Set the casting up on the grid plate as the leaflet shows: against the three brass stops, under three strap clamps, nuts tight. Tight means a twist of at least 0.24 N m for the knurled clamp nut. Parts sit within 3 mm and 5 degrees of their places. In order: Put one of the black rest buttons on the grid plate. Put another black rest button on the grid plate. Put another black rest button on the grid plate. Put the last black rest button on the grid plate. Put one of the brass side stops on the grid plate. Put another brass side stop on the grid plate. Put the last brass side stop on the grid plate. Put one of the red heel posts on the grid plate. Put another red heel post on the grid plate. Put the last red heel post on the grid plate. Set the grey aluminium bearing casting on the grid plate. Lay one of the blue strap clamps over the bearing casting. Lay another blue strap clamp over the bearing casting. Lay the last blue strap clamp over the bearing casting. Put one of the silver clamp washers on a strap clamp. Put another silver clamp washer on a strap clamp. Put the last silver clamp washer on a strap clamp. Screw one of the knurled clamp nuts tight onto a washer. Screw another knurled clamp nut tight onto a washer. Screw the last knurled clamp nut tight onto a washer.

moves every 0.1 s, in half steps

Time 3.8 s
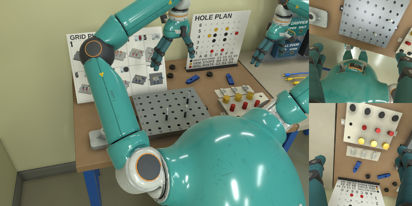C541 R613639483499600500413499451126t500425646i512574647m488574647e649590417 L515620443500600500586499550126t500575645i512426647m488426647e460595406

hold
B497503500
B489510500
B479518500
B472523500
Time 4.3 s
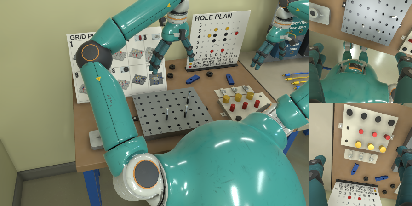C541 R612639476499600500413499451126t500425646i512574647m488574647e648590412 L513620436500600500586500550126t500575645i512426647m488426647e459595400

B471524500
B477520500
B486512500
hold
hold
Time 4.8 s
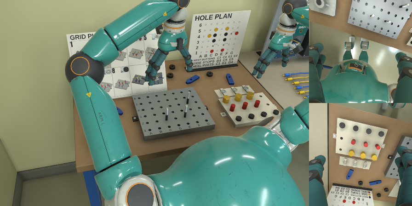C541 R610639464499600500413499451126t500425646i512574647m488574647e645590398 L511620424501600501586499550126t500575645i512426647m488426647e456595386

hold
hold
hold
hold
hold
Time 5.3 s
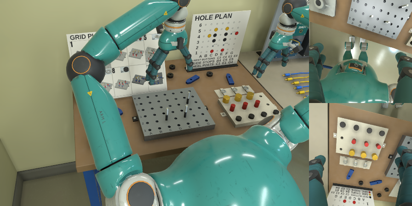C541 R610639465499600500413499451126t500425646i512574647m488574647e645590399 L511620425500600500587499550126t500575645i512426647m488426647e456595387

hold
hold
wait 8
R500504500
R500512498498498502500e512512506
R498526496e524528515
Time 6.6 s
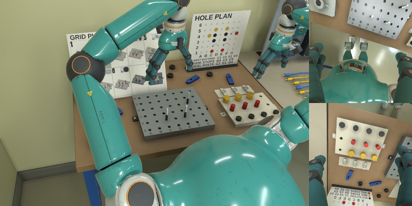C541 R610641464498600499413498450126t500425646i512574647m488574647e646591399 L511620425500600500587499550126t500575645i512426647m488426647e456595387

R494540494496496502500e532540521
R488550494494492502500e535548531
R478552494496488502500e535554539
R468552493498486500500e529558545
R460548493500484498500e519556550
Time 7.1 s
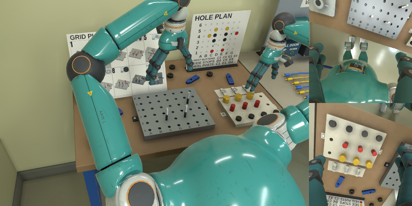C541 R604654462498600496419496442126t500425646i512574647m488574647e655605408 L511620425500600500586499550126t500575645i512426647m488426647e456595387

R456540495502482498500e511550550
R458532497504484498500e505540546
R464524497504486498500e499528538
R474514497504490498500e497518526
R488506498e498510514
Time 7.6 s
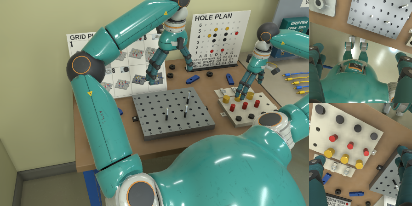C541 R594661461500600500427500432126t500425646i512574647m488574647e656614419 L511620425500600500586499550126t500575645i512426647m488426647e456595387

R496502498500498500500
hold
R500500500
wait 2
R496500490500484500500t500502500i500498500m500498500 L484500490e484492484
R490502480500466500500t500511500i500489500m500489500 L466500477e465482463
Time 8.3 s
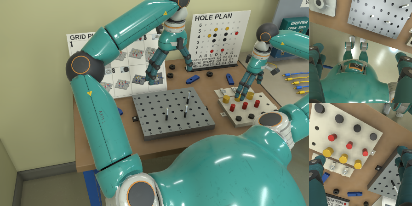C541 R594661460500600500431500428126t500425646i512573647m488573647e656615420 L510620424500600500587500550126t500575645i512426647m488426647e455595385

R483510468500448500500t500512500i500488500m500488500 L445498461e447478445
R479524462500436500500t500511499i500489499m500489499 L431498451e435488439
R483556468500446500500t500508499i500490499m500490499 L421500446e429504440
R488586480500466500500t500506500i500489500m500489500 L417500444e431512441
R494594488500482500500t500506500i500488500m500488500 L417500444
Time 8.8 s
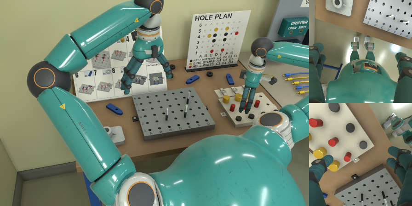C541 R590673452500600500470500405097t500441645i512556646m488556646e657615419 L491620411501600501587499550126t500575645i512426647m488426647e438593369

R498584494500490500500t500506500i500487499m500487499 L417500444
R500562498t500507500i500488495m500488495 L417498442
R500540498t500508500i500488489m500488489 L417498442e452516423
R500520500t500508500i500487485m500487485 L417500442498500502500e460506407
Rt500509497i500489489m500489489 L417502442e470502399
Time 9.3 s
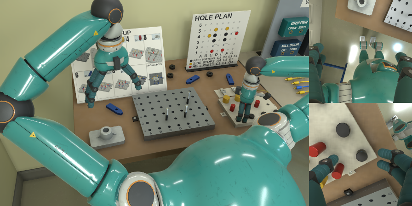C541 R589688451500600500474500403067t500451646i512535637m488535637e656615420 L468620395501600500587499550126t500575645i512426647m488426647e423598348

Rt500509493i500490494m500490494 L419510444e474508399
Rt500510489i500497498m500497498 L421520444e478518404
Rt500512486i500496499m500496499 L427538448e478534416
Rt500511490 L435556457e478546428
Rt500508494 L449574467
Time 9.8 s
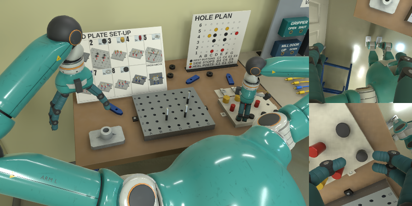C541 R589688451500600500474500403041t500468631i512526630m488526630e656615420 L448629380501600500587499550126t500575645i512426647m488426647e416605323

Rt500501503i500498500m500498500 L463584475
Rt500502503i500494498m500494498 L478584484
Rt500501499i500500501m500500501 L488576492
Rt500503497i500501500m500501500 L494560496
Ri500503501m500503501 L498540498
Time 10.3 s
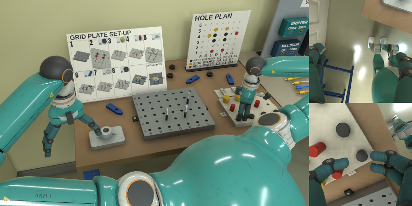C541 R589688451500600500474500403034t500473630i512524630m488524630e656615420 L442650376500600500587500550126t500575645i512426647m488426647e413615312

L500520500
hold
hold
hold
R496508498
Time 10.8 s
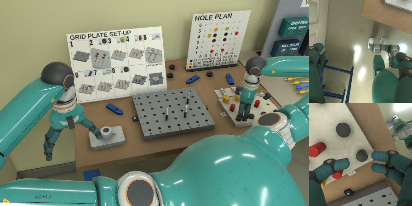C541 R589688451500600500474500403034t500474629i512525631m488525631e656615420 L442652376500600500587500550126t500575645i512426647m488426647e413616311

R494518496
R496532498
R498540500
R500528500
hold
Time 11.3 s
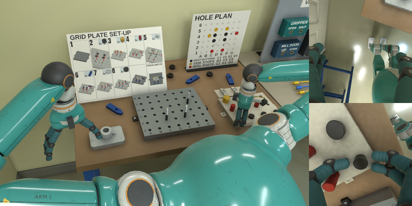C541 R588696451500600500474500403034t500474629i512525630m488525630e655616423 L442652376500600500587500550126t500575645i512426647m488426647e413616311

hold
Rt500505500i500496500m500496500
Rt500506500i500495500
Rm500495500
Ri500495500m500496500
Rt500502500i500495500m500496500
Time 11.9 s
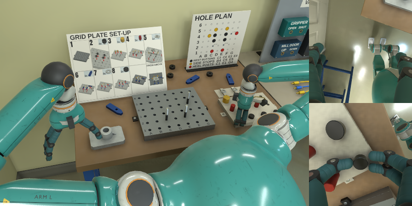C541 R588696451500600500474500403024t500479629i512520630m488520630e655616423 L442652376500600500587500550126t500575645i512426647m488426647e413616311

Ri500495500m500496500
Rt500503500i500495500m500496500
Rt500503500i500495500m500496500
Rt500501500i500495500m500496500
Ri500499500m500500501
Rt500502498i500499498m500499499
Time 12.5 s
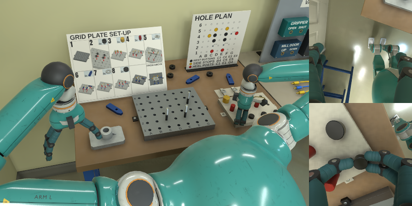C541 R588695451500600500474500403017t500481630i512514631m488515631e655616423 L442652376500600500587500550126t500575645i512426647m488426647e413616311

Rt500504497i500498498m500498498
hold
Rt500504499i500496499m500496499
hold
R500498500
